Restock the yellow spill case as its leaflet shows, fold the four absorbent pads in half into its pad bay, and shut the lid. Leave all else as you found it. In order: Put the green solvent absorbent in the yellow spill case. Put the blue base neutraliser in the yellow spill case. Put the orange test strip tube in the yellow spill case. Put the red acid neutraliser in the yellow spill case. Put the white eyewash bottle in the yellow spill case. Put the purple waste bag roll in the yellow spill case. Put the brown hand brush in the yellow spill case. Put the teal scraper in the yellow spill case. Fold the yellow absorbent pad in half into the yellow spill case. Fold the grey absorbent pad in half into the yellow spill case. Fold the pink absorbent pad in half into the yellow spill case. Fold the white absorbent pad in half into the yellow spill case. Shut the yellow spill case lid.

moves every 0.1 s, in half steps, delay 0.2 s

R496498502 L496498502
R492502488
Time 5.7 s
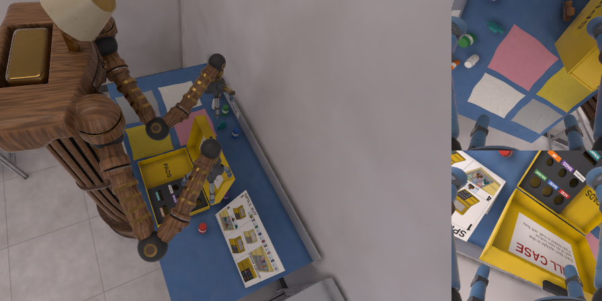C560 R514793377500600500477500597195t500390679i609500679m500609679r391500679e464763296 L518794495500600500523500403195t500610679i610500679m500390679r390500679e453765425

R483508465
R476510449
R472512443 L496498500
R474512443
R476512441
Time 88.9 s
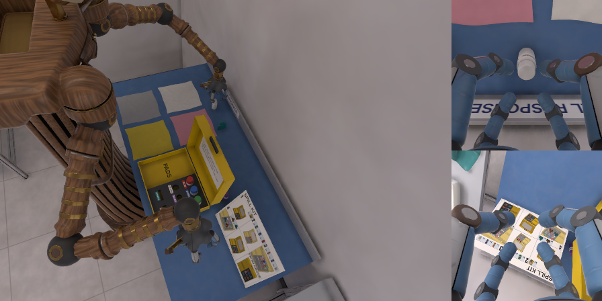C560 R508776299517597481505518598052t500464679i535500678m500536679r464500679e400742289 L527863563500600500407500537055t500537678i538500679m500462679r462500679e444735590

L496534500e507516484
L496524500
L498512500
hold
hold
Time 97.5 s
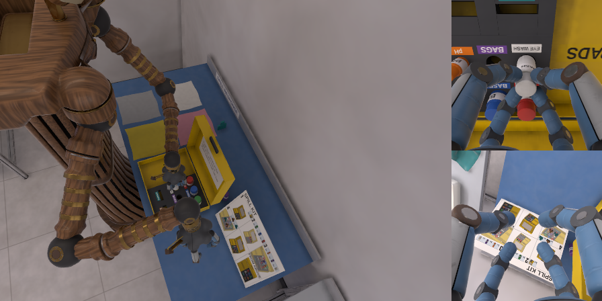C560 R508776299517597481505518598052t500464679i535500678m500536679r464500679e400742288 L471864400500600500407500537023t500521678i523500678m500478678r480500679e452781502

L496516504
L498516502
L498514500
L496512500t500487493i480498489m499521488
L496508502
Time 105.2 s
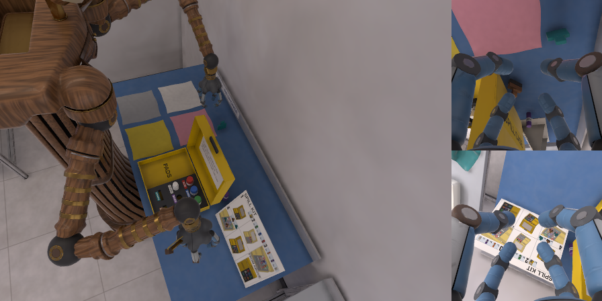C560 R508776299517597481505518598052t500464679i535500678m500536679r464500679e400742289 L515823518504598483554512583059t500540679i539500679m500461679r460500679e458688591

R491522516508512490500
R489528520510516488500
R491532524511518486500
R493532528513520483500
R495528532513524481500
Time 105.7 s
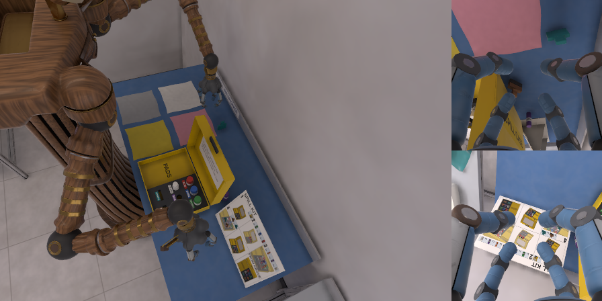C560 R506782303524596486517510598052t500464679i535500678m500536679r464500679e394750294 L515823518504598483554512583059t500540679i539500679m500461679r460500679e458688591

R497524534515524479500
R503518536515524477500
R507512534515524477500
R509504532515524477500
R511498530515524477500
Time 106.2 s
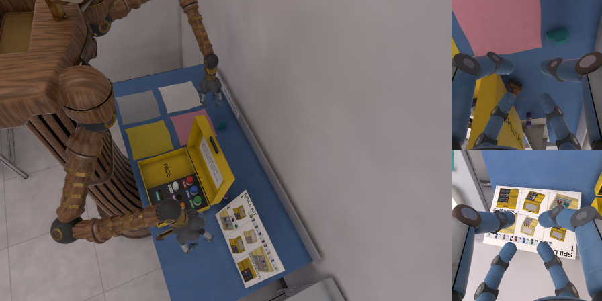C560 R508789312539592492539491592052t500464679i535500679m500536679r464500679e385766310 L515823518504598483554512583059t500540679i539500679m500461679r460500679e458688591

R513494526513520479500
R513490520511518482500
R511490518509516486500
R508488512508512488500
R506492508504506492500
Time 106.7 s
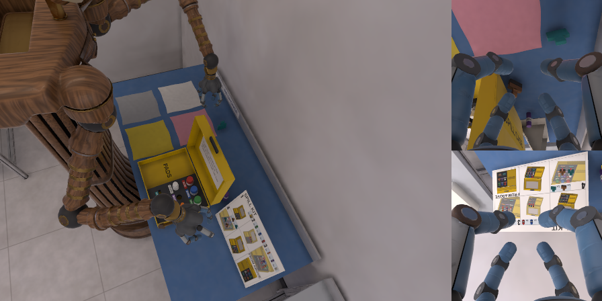C560 R512788318555584494553472580052t500464679i535500678m500536679r464500679e382779327 L515823518504598483554512583059t500540679i539500679m500461679r460500679e458688591

R502496504502504496500
hold
R496498500500500498500
hold
hold
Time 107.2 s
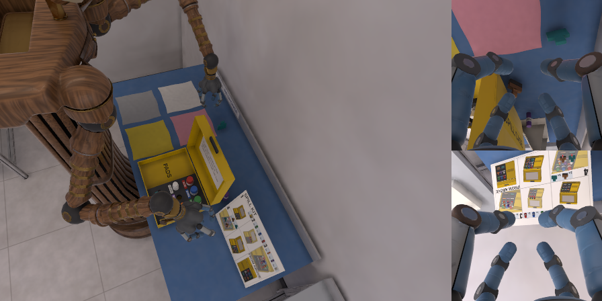C560 R514787320558581493555467577052t500464679i535500678m500536679r464500679e383782332 L515823518504598483554512583059t500540679i539500679m500461679r460500679e458688591

R503498516506498496500
R507498530514498491500
R512496540518496487500
R516496547521496485500
R516498555525496483500
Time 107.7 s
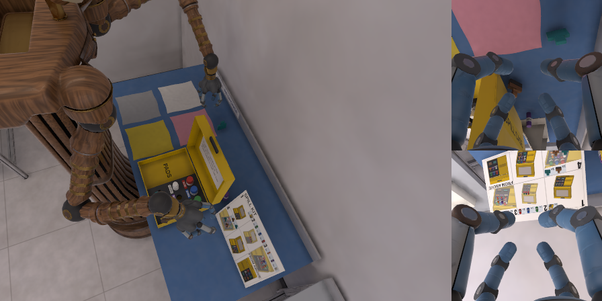C560 R515786324562578499552459575052t500464679i535500678m500536679r464500679e382783334 L515823518504598483554512583059t500540679i539500679m500461679r460500679e458688591

R518500559527494481500
R518498561529494481500
R520498561529494481500
R526498563527494481500
R533496567527496483500
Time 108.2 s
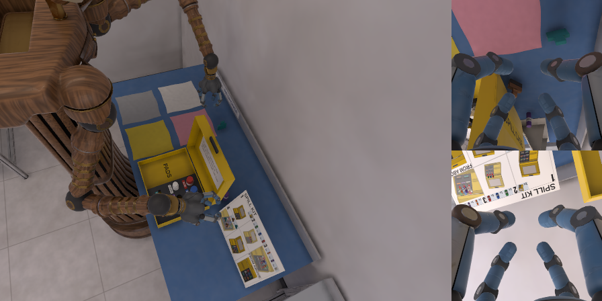C560 R522786340574565519541434564052t500464679i535500678m500536679r464500679e380789346 L515823518504598483554512583059t500540679i539500679m500461679r460500679e458688591

R541490568524498489500
R553484566520498493500
R562480562512500500500
R568480555506502506500
R564480548502504508500 L498500500500502500500
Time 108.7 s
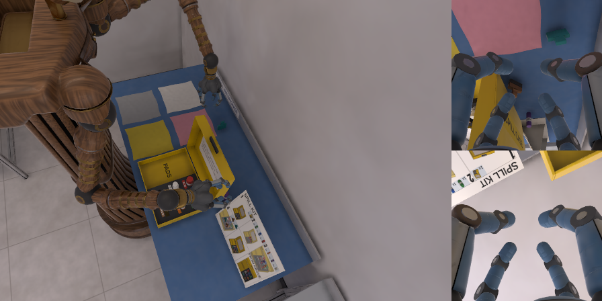C560 R534783359580550534531418549052t500464679i535500679m500536679r464500679e385793355 L515823518504598483554512583059t500540679i539500679m500461679r460500679e458688591

R556482540500504506500
R547482534500504506500
R539484530500502506500
R533486529500502506500
R533488527500504506500
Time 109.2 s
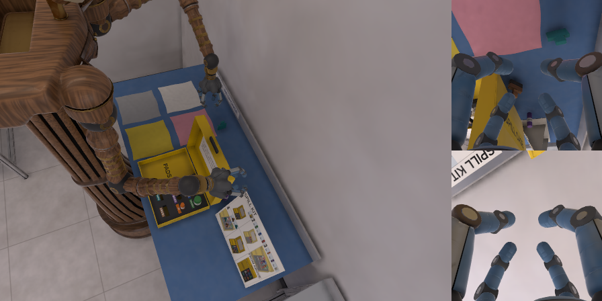C560 R551778371577554533537419546052t500464679i535500679m500536679r464500679e414801372 L515823518504598483555512583059t500540679i539500679m500461679r460500679e459688590

R541486530502504506500e592488595
R558480538502504508500e601480584 L498498498
R570476543500504508500e607470578
R572472545500504508500
R566474547500504510500
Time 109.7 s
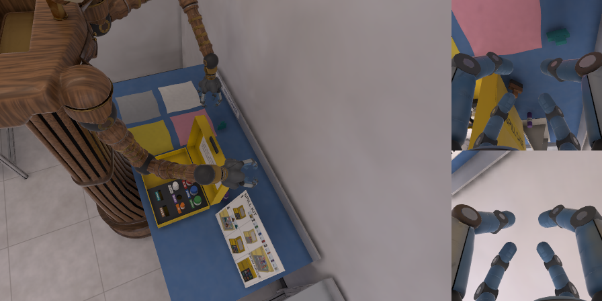C560 R564774380574558532543421543052t500464679i535500679m500536679r464500679e438800396 L515823518504598483555512583059t500540679i539500679m500461679r460500679e458688591

R558476540500504508500
R547480532500504506500
R535484525500504504500
R521488515
R508494506500502502500
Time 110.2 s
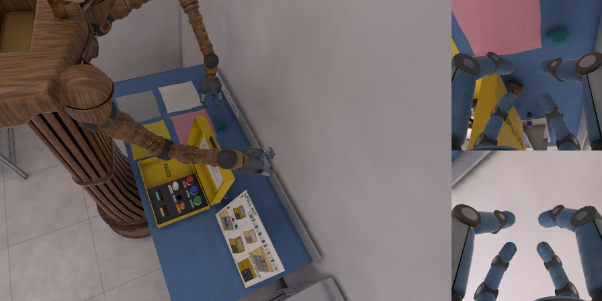C560 R580769391571564531550424542052t500464679i535500679m500536679r464500679e460790411 L515823518504598483555513583059t500540679i539500679m500461679r460500679e458688591

hold
hold
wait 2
R498500498
R498500496
R498500494
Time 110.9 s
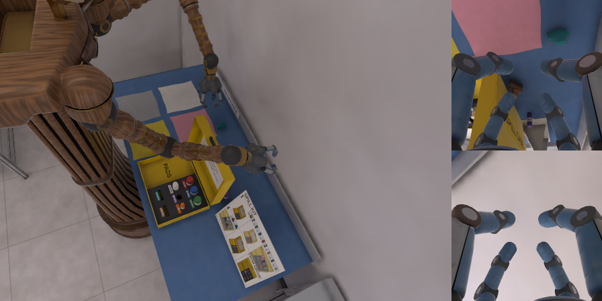C560 R582768392570565530552425541052t500464679i535500679m500536679r464500679e464788413 L515823518504598483555513583059t500540679i539500679m500461679r460500679e458688591

hold
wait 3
R498498500
R500494500502500498500
R502490500
R504486502504502498500
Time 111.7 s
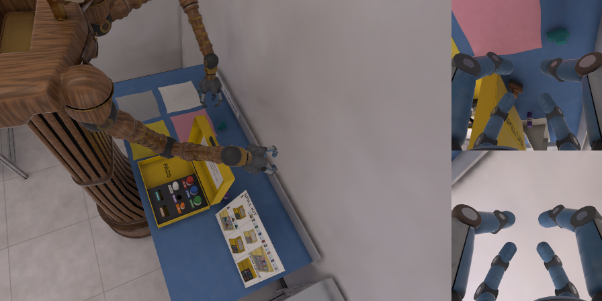C560 R583768392570564530551425541052t500464679i535500679m500536679r464500679e464788413 L515823518504598483555513583059t500540679i539500679m500461679r460500679e458688591

R506482502506502500500e512494496
R506478504506502498500e514496489
R508476502506502498500e514496491
R510474504506504498500e516494491
R510470504508504498500e516494489
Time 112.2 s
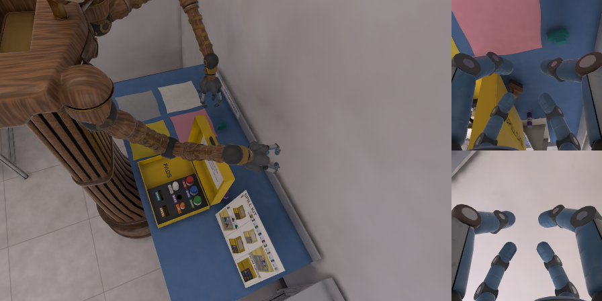C560 R585764393572562532551422537052t500464679i535500678m500536679r464500679e466787412 L515823518504598483555513583059t500540679i539500679m500461679r460500679e458688591

R510466506510504498500e518494487
R512464506510504496500e519492485
R512462508510502496500e519492483
R510460508512502498500e521492481
R510458508512504498500e521492479
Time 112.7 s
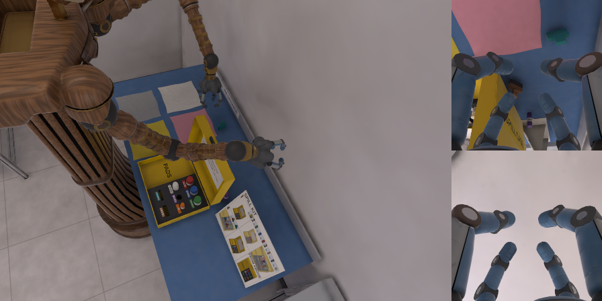C560 R589755395574558534551419529052t500464679i535500679m500536679r464500679e470786409 L515823518504598483555513583059t500540679i539500679m500461679r460500679e458688591

R512456510512504498500e521492477
R510456510512504498500e521490475
R508458510512504498500e521490473
R508458510514504497500e519492471
R508458510514502499500e521490467
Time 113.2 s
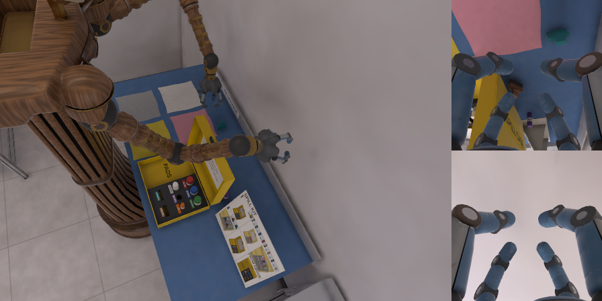C560 R592743398576554537551416518052t500464679i535500678m500536679r464500679e475783403 L515823518504598483555513583059t500540679i539500679m500461679r460500679e458688591

R506460510514502501500e521488465
R504462510512502502500e519490463
R502466510512502502500e519492461
R502470510512502504500e517490461
R500472510514504505500e514490459
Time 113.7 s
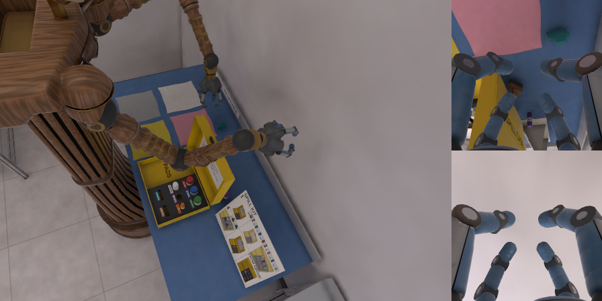C560 R595733402577550540552415507052t500464679i535500678m500536679r464500679e481781394 L515823518504598483555513583059t500540679i539500679m500461679r460500679e458688591

R498476510512504506500e512490455
R496482512512502506500e510492454
R496486510512502508500e510490454
R496490510510502510500e510488454
R494492512508502510500e510486452
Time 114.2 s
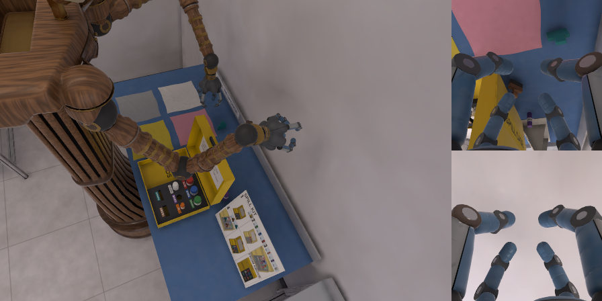C560 R595727406576550543557418495052t500464679i535500679m500536679r464500679e484778382 L515823518504598483555513583059t500540679i539500679m500461679r460500679e458688591

R493494514506502510500e510486450
R493496514504502508500e510484448
R493496516502502508500e510480448
R493500518502502508500e510476448
R491504516500502508500e508476448
